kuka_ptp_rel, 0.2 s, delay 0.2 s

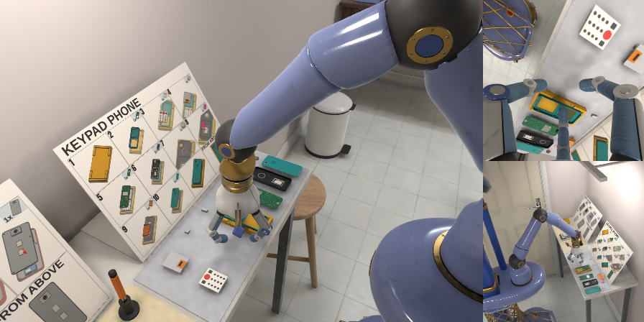R joints -24 36 -15 106 14 39 1, 503 99 853, 0 0 -100, 100 0 0, 55, tips 0 -36 140, 31 18 139, -31 18 139. Torso joints 524. Base. Camera 264 512 1467, 37 -66 -65, -88 -48 -1

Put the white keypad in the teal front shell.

PTP_REL {A1 -2.88, A2 1.38, A3 0.26, A4 -2.27, A5 -0.26, A6 0.89, A7 3.17}
GRIP(54.0)
SET_thumb({thumb_x 0.0, thumb_y 0.4, thumb_z -1.7})
SET_index({index_x 1.3, index_y 0.9, index_z -1.4})
SET_middle({middle_x -1.4, middle_y 0.9, middle_z -1.4})
